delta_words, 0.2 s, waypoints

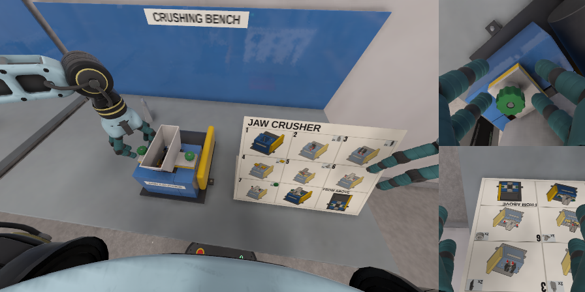R 387 270 124, 0 100 0, -100 0 9, 112, tips 19 -66 131, 19 66 131, -19 66 131, -19 -66 131. L -248 359 275, 0 100 0, 74 0 67, 40, tips 19 28 131, 19 -28 131, -19 -28 131, -19 28 131. Camera 541, 0 79 61, 100 0 0

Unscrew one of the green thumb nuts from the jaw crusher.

R right 0 tipaway 0t500500500i500500500r500500500 L up 1 tipaway 0 close 18t500490500i500509500m500507500r500491500
